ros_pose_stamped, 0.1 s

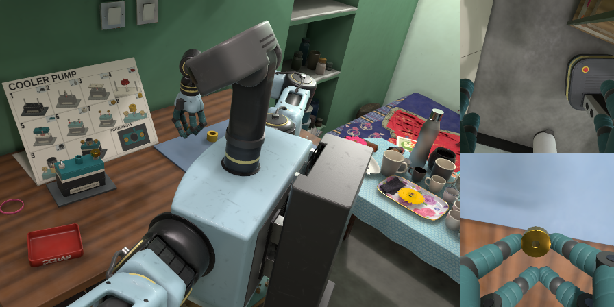R 395 -419 137, 1 0 -100, -99 16 -1, 20, tips 18 -19 130, 19 17 130, -19 7 131, -19 -4 131. L 337 471 221, 0 0 -100, 0 -100 0, 112, tips 19 66 131, 19 -66 131, -19 -66 131, -19 66 131. Base. Camera -160 576 811, 32 -78 -55, -89 -44 11
right_pose: {position: {x: 0.3951, y: -0.4186, z: 0.1366}, orientation: {x: -0.647, y: 0.762, z: -0.001, w: 0.003}}
right_gripper: {position: 0.0199}
right_thumb: {thumb_x: 0.0185, thumb_y: -0.0189, thumb_z: 0.1305}
right_index: {index_x: 0.0186, index_y: 0.0172, index_z: 0.1305}
right_middle: {middle_x: -0.0186, middle_y: 0.0073, middle_z: 0.1309}
right_ring: {ring_x: -0.0186, ring_y: -0.0043, ring_z: 0.1310}
left_pose: {position: {x: 0.3370, y: 0.4707, z: 0.2212}, orientation: {x: 1.000, y: 0.000, z: -0.001, w: 0.001}}
left_gripper: {position: 0.1117}
left_thumb: {thumb_x: 0.0186, thumb_y: 0.0661, thumb_z: 0.1310}
left_index: {index_x: 0.0186, index_y: -0.0661, index_z: 0.1310}
left_middle: {middle_x: -0.0186, middle_y: -0.0661, middle_z: 0.1310}
left_ring: {ring_x: -0.0186, ring_y: 0.0661, ring_z: 0.1310}
base: {forward: 0.0000, left: 0.0000, turn_left: 0.000}

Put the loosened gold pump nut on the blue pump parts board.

right_pose: {position: {x: 0.3806, y: -0.4429, z: 0.1311}, orientation: {x: -0.575, y: 0.818, z: -0.001, w: -0.002}}
right_gripper: {position: 0.0052}
right_thumb: {thumb_x: 0.0182, thumb_y: -0.0155, thumb_z: 0.1292}
right_index: {index_x: 0.0196, index_y: 0.0112, index_z: 0.1285}
right_middle: {middle_x: -0.0186, middle_y: 0.0001, middle_z: 0.1277}
right_ring: {ring_x: -0.0186, ring_y: 0.0029, ring_z: 0.1269}
left_pose: {position: {x: 0.3372, y: 0.4709, z: 0.2211}, orientation: {x: 1.000, y: 0.000, z: -0.001, w: 0.001}}
base: {forward: 0.0001, left: 0.0000, turn_left: 0.000}
